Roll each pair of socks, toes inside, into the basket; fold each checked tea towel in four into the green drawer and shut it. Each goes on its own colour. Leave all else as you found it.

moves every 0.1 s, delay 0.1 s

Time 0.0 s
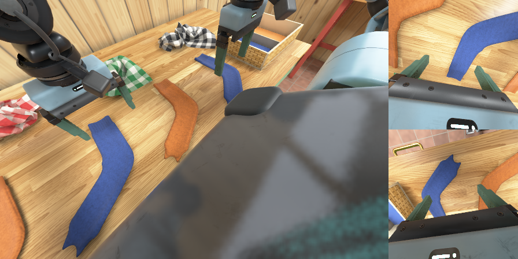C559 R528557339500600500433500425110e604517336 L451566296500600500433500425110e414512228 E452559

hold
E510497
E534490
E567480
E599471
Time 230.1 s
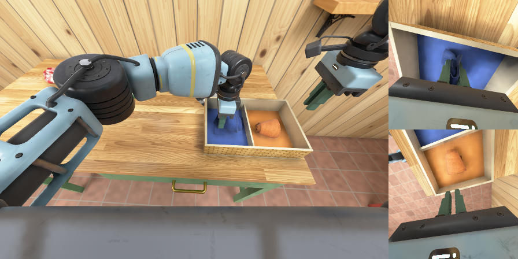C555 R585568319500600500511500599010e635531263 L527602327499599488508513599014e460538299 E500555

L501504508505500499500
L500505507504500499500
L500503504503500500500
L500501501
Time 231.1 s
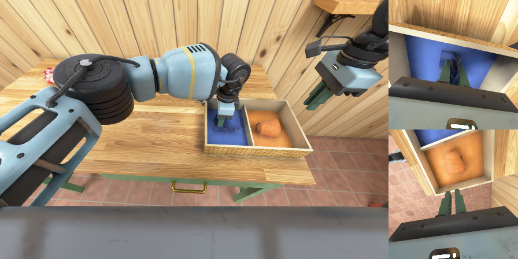C555 R585568319500600500511500599010e635531263 L528604330499600495509505599014e460539299 E500555

L500500500500500500495
hold
hold
hold
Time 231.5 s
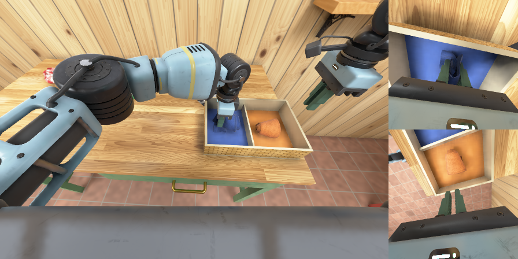C555 R585568319500600500511500599010e635531263 L527604331499600495509505599018e460539299 E500555

L500500500500500500505
L500500500500500500504
hold
hold
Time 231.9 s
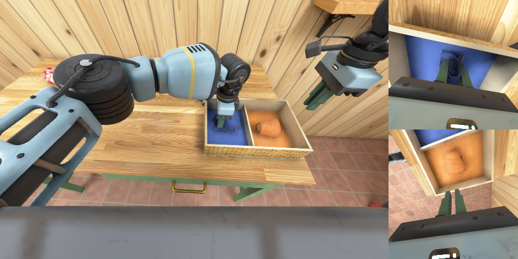C555 R585568319500600500511500599010e635531263 L527604331499600495509505599022e460539299 E500555

L500500500500500500505
hold
L500500500500500500506
hold
L500500500500500500506
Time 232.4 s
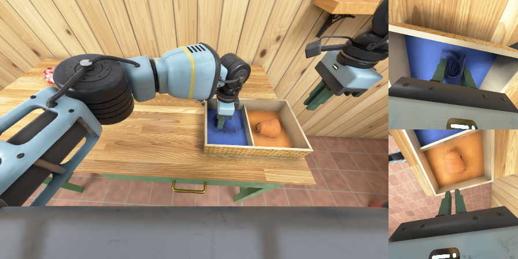C555 R585568319500600500511500599010e635531263 L527604331499600495509505599032e460539299 E500555

hold
hold
hold
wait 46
L500500500500500500506
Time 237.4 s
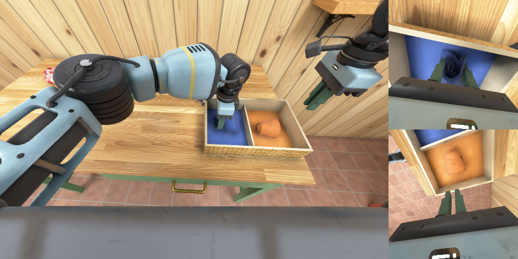C555 R585568319500600500511500599010e635531263 L527604331499600495509505599038e460539299 E500555

hold
L501499500500500500508
hold
hold
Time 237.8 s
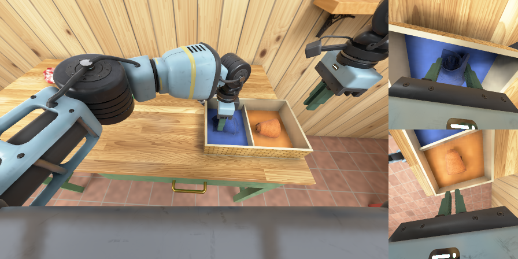C555 R585568319500600500511500599010e635531263 L528604331499600495509505599052e460539299 E500555

hold
hold
hold
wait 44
L500500500500500500507
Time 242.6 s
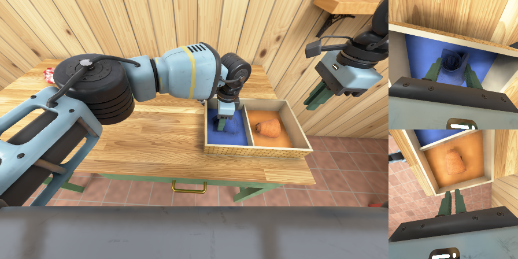C555 R585568319500600500511500599010e635531263 L528604331499600495509505599052e460538299 E500555

hold
L500500500500500500509
hold
L501500500500500500507
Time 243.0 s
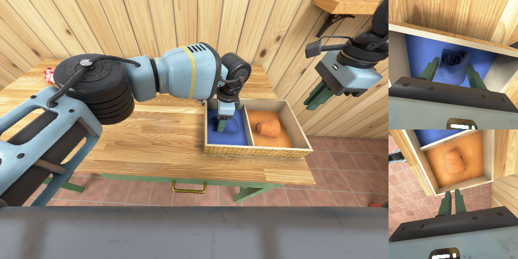C555 R585568319500600500511500599010e635531263 L528604331499600495509505599065e460538299 E500555

hold
L500499500
hold
hold
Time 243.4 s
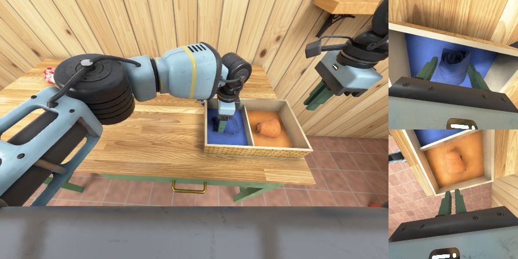C555 R585568319500600500511500599010e635531263 L528603331499600495509505599072e460538299 E500555

L500500500500500500508
hold
L499500500500499500508
L499499501
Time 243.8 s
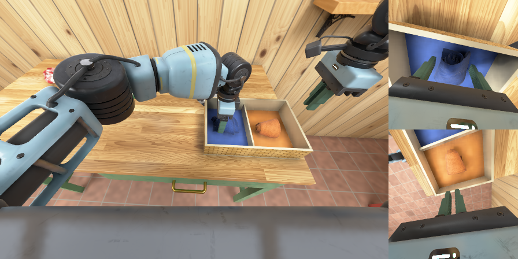C555 R585568319500600500511500599010e635531263 L528603331499600495509505599087e460538299 E500555

L499498501500500500508
L499497500
L499495499
L500491499501501500500
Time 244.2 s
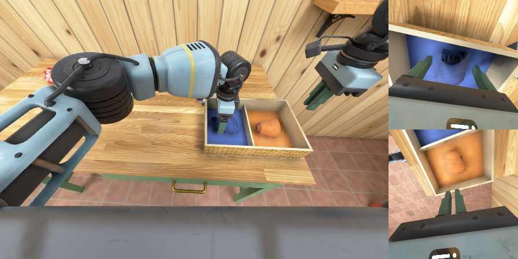C555 R585568319500600500511500599010e635531263 L527602331499600495508505600096e460538299 E500555

L500487500502502500500
L499483500502503500500
L498480500502503499500
L497480499502503499500
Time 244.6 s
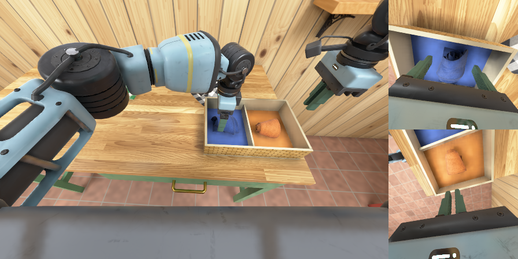C555 R585568319500600500511500599010e635531263 L527596330499600498512503599096e458535299 E500555

L495481499502504500500
L490481497501507500500
L483481495500510500500
L477482494500512500500
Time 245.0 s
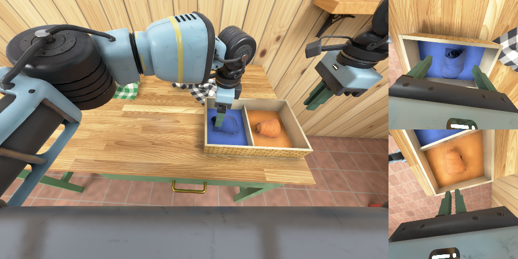C555 R585568319500600500511500599010e635531263 L523588330500600500520500598096e454529300 E500555

L474482494500512500500
L473482493500513500500
L473482493500513500500
L472482492499513500500
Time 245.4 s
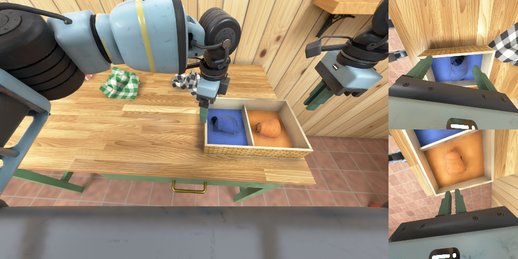C555 R585568319500600500511500599010e635531263 L512580327500600501539499592096e441524300 E500555

L474484493499512501500
L484490496500508501500
L495497498
hold
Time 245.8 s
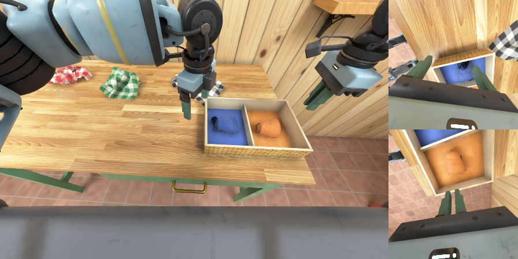C555 R586568319500600500511500599010e635531263 L504574324500600501551500586096e431521299 E500555

hold
hold
B502503500
B505509499
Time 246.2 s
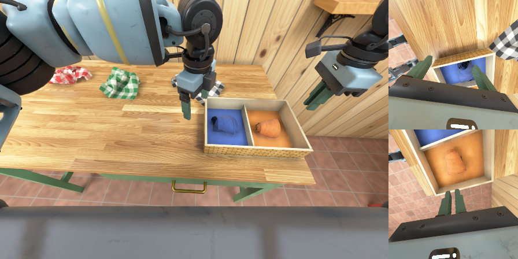C555 R585568319500600500511500599010e635532263 L504574324499600500551500586096e431521299 E500555

B509516499
B512521499
B515526498
B517530498
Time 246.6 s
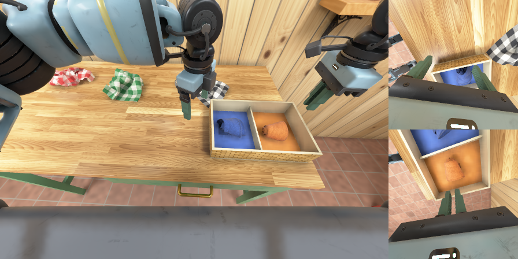C555 R585568319500600500511500599010e636531262 L504574324499600500551500586096e432521298 E500555

B519532498
B520534497
B520535497
B519535497
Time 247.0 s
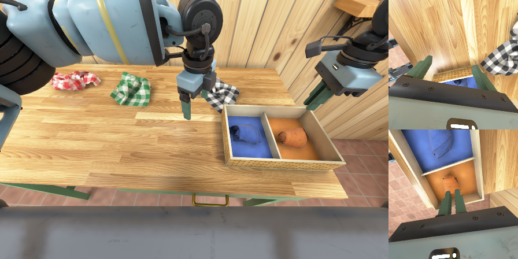C555 R585568319500600500511500599010e637531262 L504574324499600500551500586096e433521298 E500555

B518533498
B517530498
B515526498
B513521498
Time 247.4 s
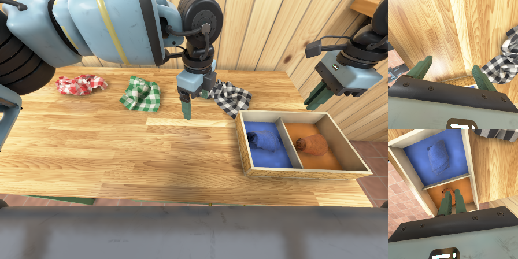C555 R586568319500600500511500599010e637531262 L504574324500600500551500586096e433521298 E500555

B510516499
B506510500
hold
hold
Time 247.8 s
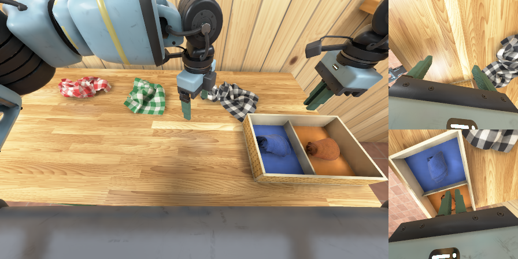C555 R586568319501600500511500599010e636531262 L504574324500600500551500586096e432521299 E500555

L501500499500500500500
L500500500
hold
hold
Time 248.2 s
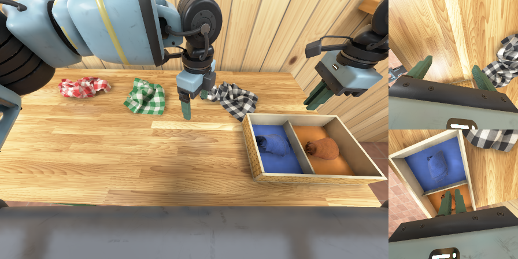C555 R585568319500600500511500599010e635531263 L504574324500600500551500586096e431521299 E500555

hold
hold
R494503504500505500500 L501503509502507501494
R488506508500510500505 L502506519504514502488
R486508510500512500500 L503508523505516502500
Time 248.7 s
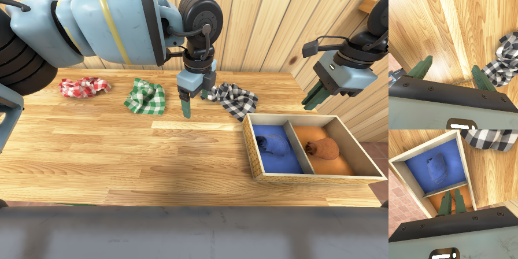C555 R584569320500600500516500599013e634532264 L504575327499600502557499582087e432521299 E500555

R486508511500512500500 L503508524505516502494
R485507512500512500500 L503506523505517502500
R485506512500512500504 L503504522505517501494
R485507511500512500500 L503505522505516501500
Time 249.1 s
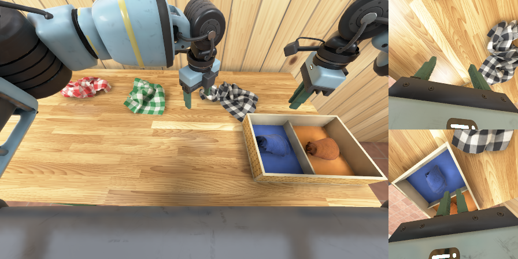C555 R577572325500600500534500594019e630532270 L505578337497600510576496565072e436524300 E500555

R486507510501512500500 L502507522505516502494
R486507510501512500500 L502507523506516502500
R486507510500512500505 L503507523506516502495
R486507510500511500500 L503507522505516502500
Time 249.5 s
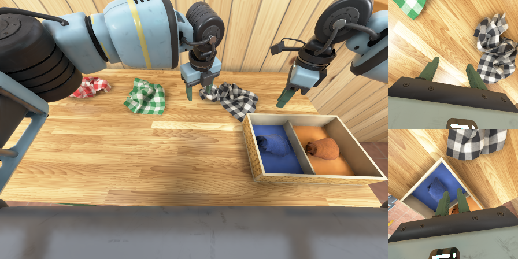C555 R571575329500600500550500586024e626533275 L506581347498598518590494544061e439526300 E500555

R486507511500512500500 L503507522505517502494
R486507511500512500500 L504506522505517501500
R486507510500512500504 L504506522505516501494
R486506510501512500500 L504506522505516502500
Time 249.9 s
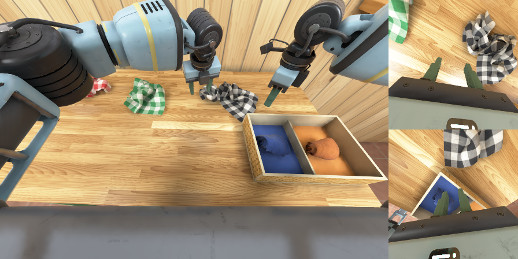C555 R565578334501600500565500576028e620534280 L508584356501597525598494519049e442528301 E500555

R486506511501512500500e488499510 L504505522505516502494
R485506511500511500500e487499510 L504506521505516502500
R485505510500512500506e486500510 L504506521505516501491
R485506510501512501500e487501509 L505505522506517501500
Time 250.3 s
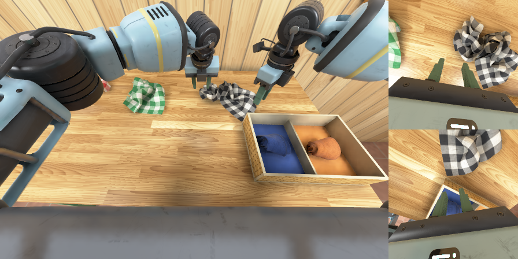C555 R559580338501600500578500563034e615533285 L509586366505595531600497495036e446531301 E500555

R486511509500511501500 L504508521506516502500
R490519507500509500500 L504514517504513502500
R493525505500507500500 L505517514503509501500
R496533503 L504523511502505500500
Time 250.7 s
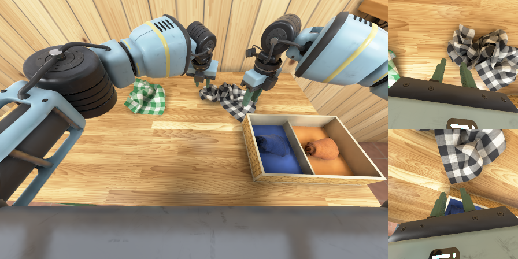C555 R553588342500600500586500550034e609536289 L511591374510593535596500473034e451536301 E500555

R498537501 L504526508
R500524500 L502517504
R500508500501500500500 L501506501
hold
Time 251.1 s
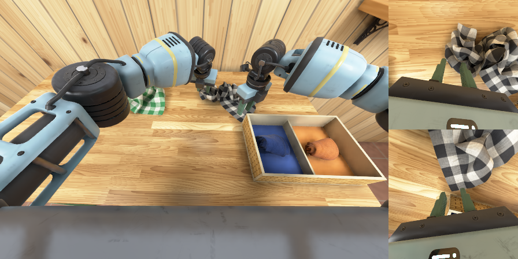C555 R553600342500600500587500549034e608542289 L513600377511593536596500471034e456542300 E500555

hold
R501504500 L492505497501495500500
R502509500 L485509495501490500496
R502511500 L483511494502489499500
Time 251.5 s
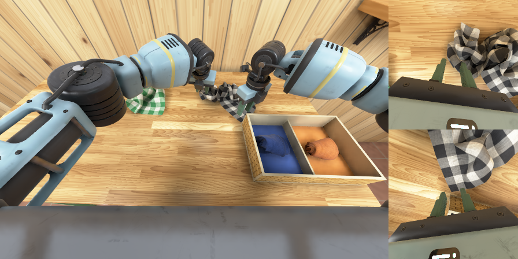C555 R553601343500600500587500549034e608543289 L510601376509592538597500476034e454542300 E500555

R502510500 L486510495502490499500
R502510500 L491508498502490500500
R502510500 L496507500502490500500
R501509500 L500507501502491500500
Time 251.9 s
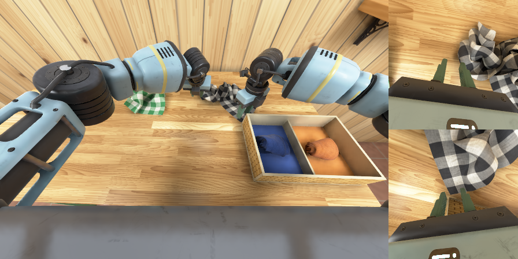C555 R554605343500600500587500549034e609545289 L505605375504591542600500491030e447542301 E500555

R500508500 L501507503502492500500
R500506500 L503505504
R500505500 L505502505
R500503501 L506500506
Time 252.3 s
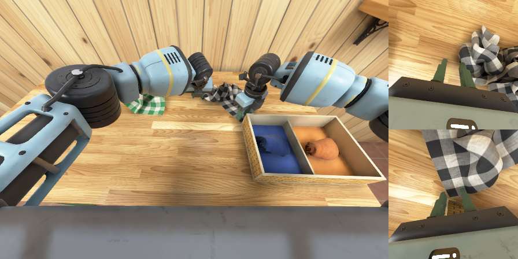C555 R554609343500600500587500549034e609547289 L506608376500590544600500500030e450544301 E500555

R500503501 L508500506
R499503501 L508500507
R499503500 L508501506
L505501504
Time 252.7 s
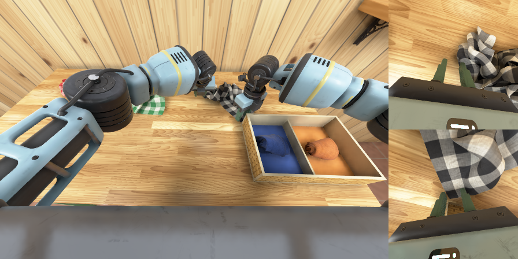C555 R554610343500600500587500549034e608547289 L509608379500590544600500500030e457545299 E500555

hold
hold
hold
hold
R500501500 L502501500
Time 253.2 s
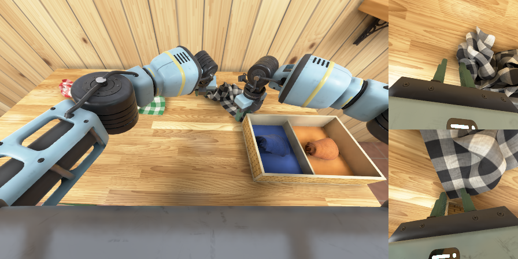C555 R553610343500600500587500549034e608548289 L510608380500590544600500500030e460546299 E500555

R500502500 L504502501
R500503500 L504502501
R500503500 L502502501
R500504500 L500502501
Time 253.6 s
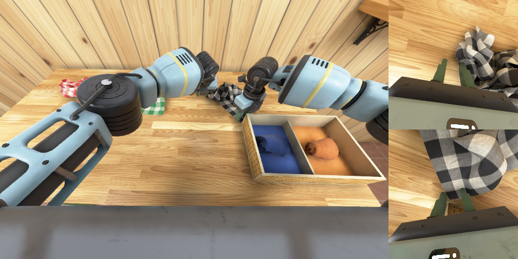C555 R553611343500600500587500549034e608548289 L511609380500590544600500500030e462547298 E500555

L500503501
L500503502
R500503500499500500496 L500503502
L500503502
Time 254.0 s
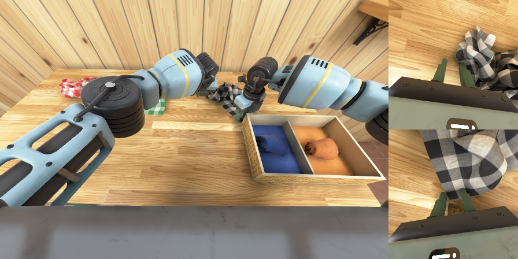C555 R554611343500600500587500549034e608548289 L511610381500590544600500500030e463548298 E500555

R500503500500500500500
L500503501
R500504500500500500496
hold
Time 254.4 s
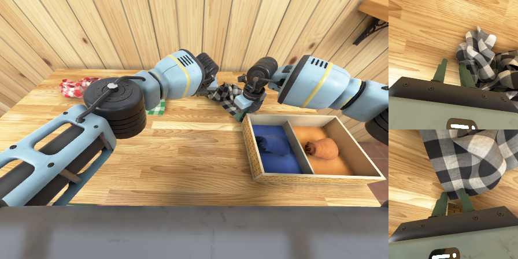C555 R554611343501600501587499548026e608548289 L511610381500590544600500500030e464548298 E500555

R500503500499500500496
L500504501
R500504500500500500496
L500503500
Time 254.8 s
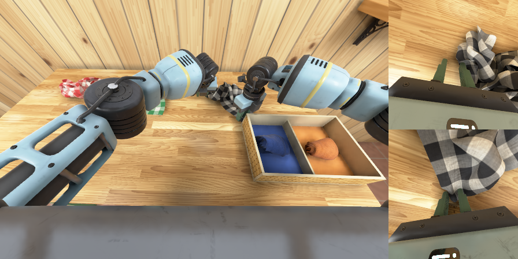C555 R554611343501600500588499548019e608548289 L511610381500590544600500500030e464548297 E500555

R500503499499500500496
hold
R499503500500500501496 L500504500
hold
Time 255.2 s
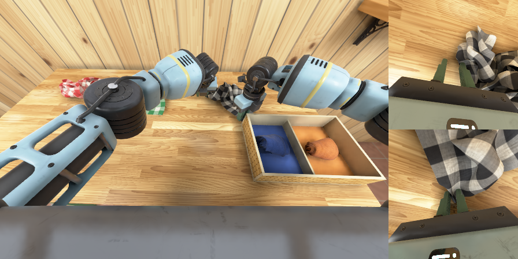C555 R554611343501600500588499548011e608548289 L511610381500590544600500500030e464548297 E500555

R500504500500500500497
L500503500
R500503499499499500497
L500504500
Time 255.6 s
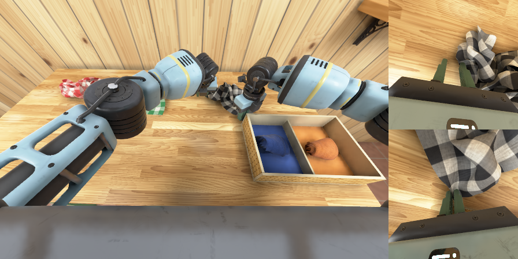C555 R554611343501600501588499548003e608548289 L511610381501590544600500500030e464548297 E500555

hold
hold
R500504500
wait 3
L497503497
L493504491
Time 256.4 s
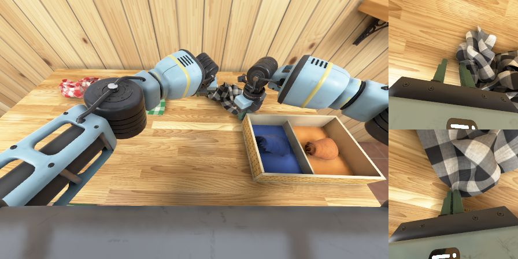C555 R554611343501600500587499549003e608548289 L511610381501590544600499500030e464548297 E500555

L489505487
L487506485
L487508485
L487509485
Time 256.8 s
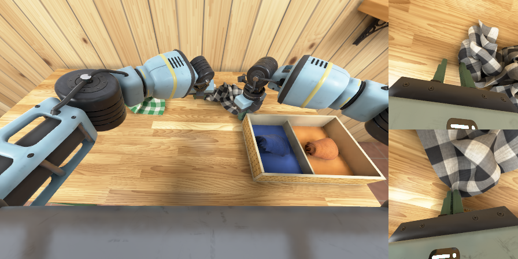C555 R554611343500600500587499549003e608548289 L507610376501589545600499500030e453546301 E500555

L486509485
L485510484
L485511484
L486511483
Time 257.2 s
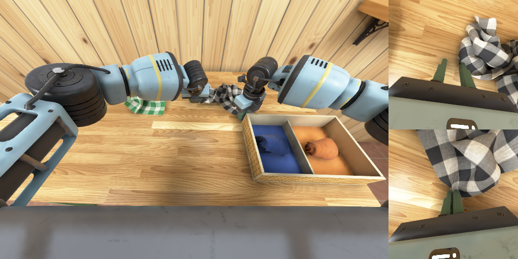C555 R554611343500600500587499549003e608548289 L502610370502589545600498500030e442544302 E500555

L486512483
L485512483
L485513483
L484513482
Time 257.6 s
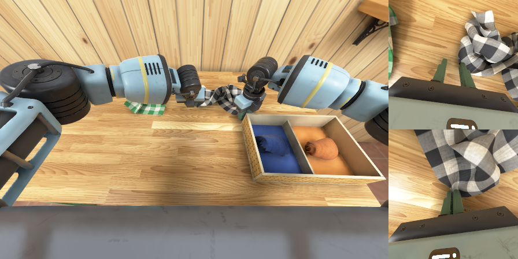C555 R554611343500600500587499549003e608548289 L498610364502589546600498500030e433542302 E500555

L484514481
L484514481
L484514480
L483515479
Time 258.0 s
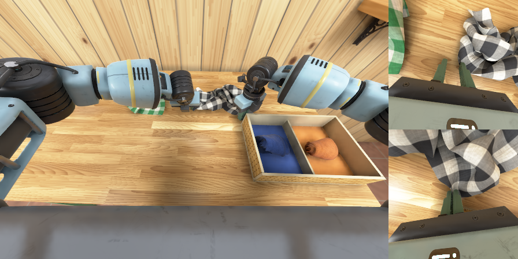C555 R553611343500600500587500549003e608548289 L493610358502589546600498499030e426541301 E500555

L486515483
hold
hold
hold
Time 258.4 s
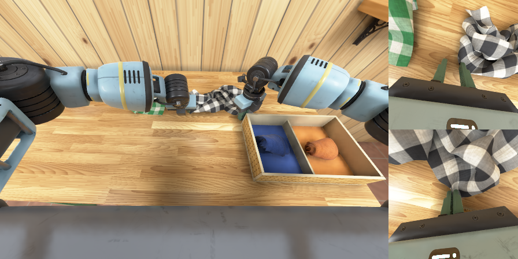C555 R554611343500600500587500549003e608548289 L490610354502588547600498499030e421540300 E500555

hold
L493509495
L492504495
L494499497
L496495500498498502500
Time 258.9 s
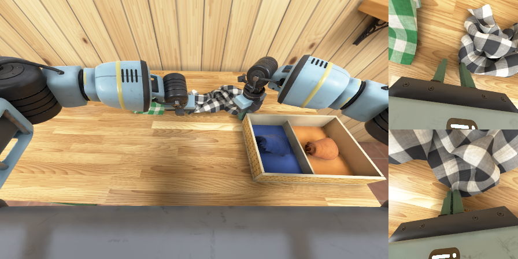C555 R554611343501600500587499549003e608548289 L488610353501590544600499500030e420540300 E500555

L498494501497492500500
L500496500496486497500
L502498499496482496500
L501498500496481497500
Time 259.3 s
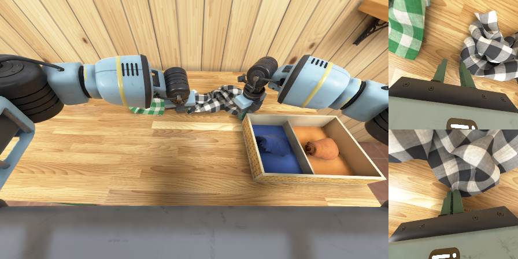C555 R554611343501600500587499549003e608548289 L488608353497592540599497515030e421539300 E500555

L501499500495482497500
L502499501495482496500
L501498501496482496500
L502498500496482497500
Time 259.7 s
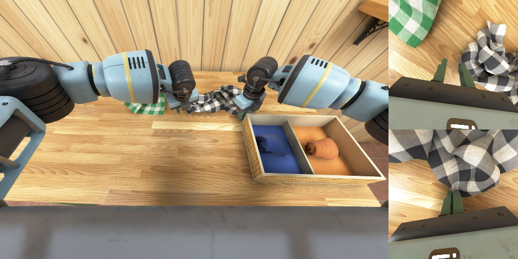C555 R554611343501600500587499549003e608548289 L489607353492594532591494542030e425540301 E500555

L502499500495482497500
L502499500495482496500
L502499500496482496500e509499502
L502499500496482497500
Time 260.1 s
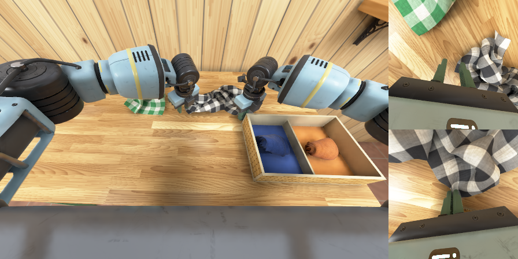C555 R554611343501600500587499549003e608548289 L489606352490597523575493565030e429541301 E500555

L503498500496482497500
L503497501495482496500
L502499501495482496500
L503499501496482496500
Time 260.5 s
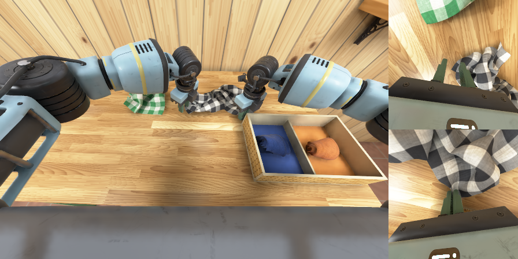C555 R554610343501600500587499549003e608548289 L490604352490599513554494584030e433541301 E500555

L503499500496482497500
L502498501496482497504
L502498501495481496500
L503498501495482496500
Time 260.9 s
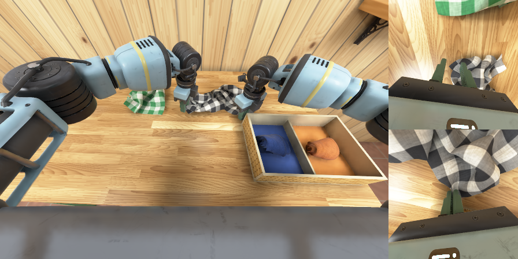C555 R554610343501600500587499549003e608548289 L492603352492600505529498596034e436542302 E500555

L504497501496482496500
L504497501496483497500
L502499501497490498500
L502501501499497499500
